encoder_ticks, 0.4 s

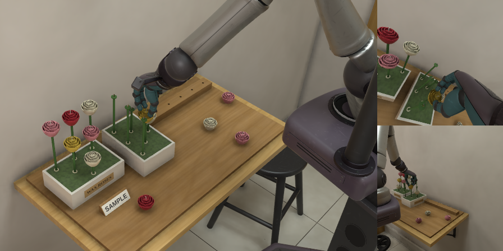R joints -52 39 2 102 -68 33 110, 435 371 967, 1 0 -100, 100 0 1, 23, tips 15 28 124, 23 64 125, 6 67 125, -10 40 66, -21 39 59. Torso joints 757. Base. Camera -476 985 1848, 58 -49 -65, -59 -80 7
1457,2488,2073,3213,1279,2427,3305,23,15,28,124,23,64,125,6,67,125,-10,40,66,-21,39,59,757,0,0,2048

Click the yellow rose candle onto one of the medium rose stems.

1459,2480,2080,3214,1292,2435,3289,6,16,35,123,23,60,124,6,63,124,-10,41,61,-21,40,57,756,0,0,2048
